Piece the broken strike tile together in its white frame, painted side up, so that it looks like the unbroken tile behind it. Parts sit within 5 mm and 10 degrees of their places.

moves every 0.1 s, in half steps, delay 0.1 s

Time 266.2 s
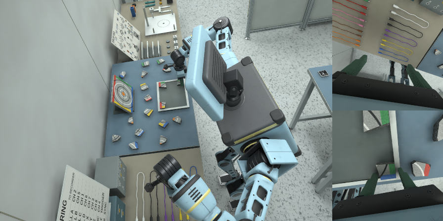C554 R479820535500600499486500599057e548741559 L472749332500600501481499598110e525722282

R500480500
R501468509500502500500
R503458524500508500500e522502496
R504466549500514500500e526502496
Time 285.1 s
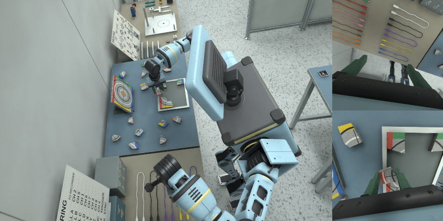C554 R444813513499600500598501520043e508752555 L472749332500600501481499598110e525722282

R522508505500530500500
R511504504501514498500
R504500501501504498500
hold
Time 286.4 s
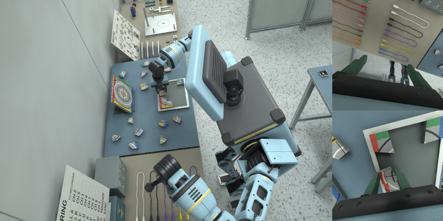C554 R447817514499600500600501508043e510752556 L472749332500600501481499598110e525722282

R502510501
R500510500
R498510499
R499508498
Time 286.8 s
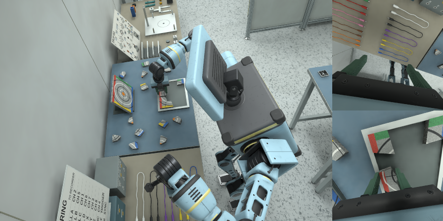C554 R447819514499600500600501508043e510752556 L472749332500600501481499598110e525722282

R499506496
R499504498
hold
hold
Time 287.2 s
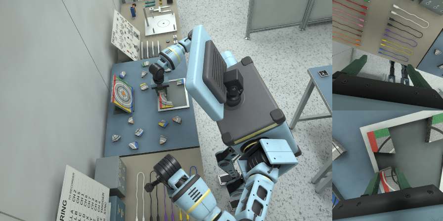C554 R446820513499600500600501508043e510752556 L472749331500600501481499598110e525722282

R500500500500500500519
hold
hold
hold
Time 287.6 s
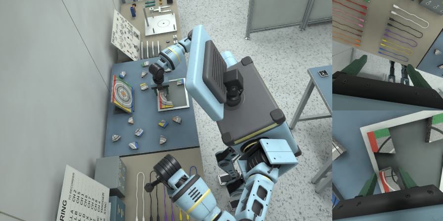C554 R446820513499600500600501508062e509752556 L472749332500600501481499598110e525722282

R500496500
R499484502500502500500
R500472508500506500500
R503466530500514500500
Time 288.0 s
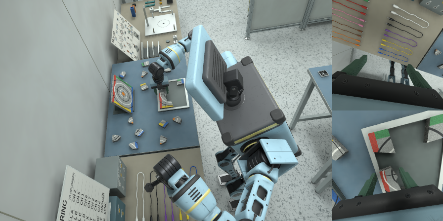C554 R446817514499600500600501506062e510752556 L472749332500600501481499598110e525722282

R508466557500524500500
R512476583500540500500
R516486603500554500500e555482513 Le500500500
R516494612500562500500e553488510
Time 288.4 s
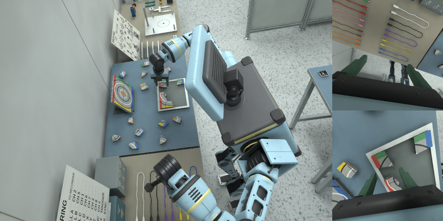C554 R449811531499600500597501477062e520747559 L472749331500600501481499598110e525722282

R516498612500564500500
R516502612500564500500
R515504609500558500500
R513506594500546500500
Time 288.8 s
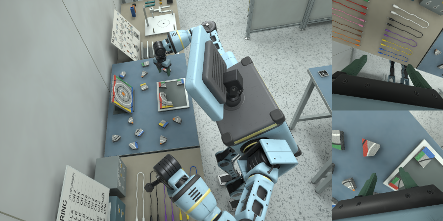C554 R452812556499600499576500434062e528744560 L472749332500600501481499598110e525722282

R513506575502532501500
R509506553502520501500
R504506535500512500500
R501504517
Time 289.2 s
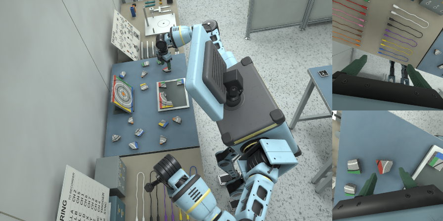C554 R454813569499600500562500422062e530744560 L472749332500600501481499598110e525722282

hold
hold
hold
R500502500
R500514500
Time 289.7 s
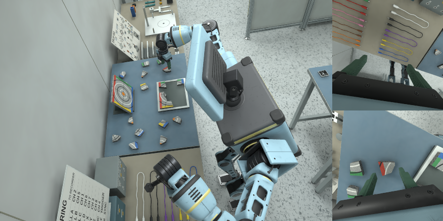C554 R454813569499600500562500422062e530744560 L472749331500600501481499598110e525722282

R502526501
R500534500502502499500
R500534500
R500528500500500500500
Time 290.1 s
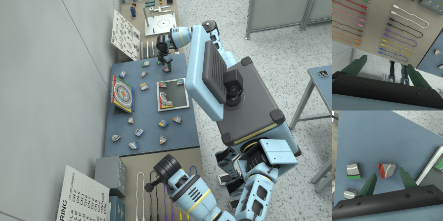C554 R454819569500600501561501421062e528744560 L472749332500600501481499598110e525722282

R502518501
R502508501
R500502500
hold
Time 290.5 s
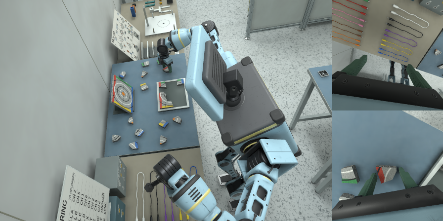C554 R455822569499600500562501421062e527744560 L472749332500600501481499598110e525722282

hold
R498500499500500500460
R500500500500500500460
R500500500500500500460
R500500500500500500490
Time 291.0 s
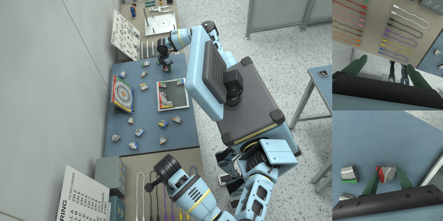C554 R455822569499600500562501421049e527745560 L472749332500600501481499598110e525722282

R500490500500500500490
R500476500500500500490
R498460487500492500500e512502502
R495452463500480500500
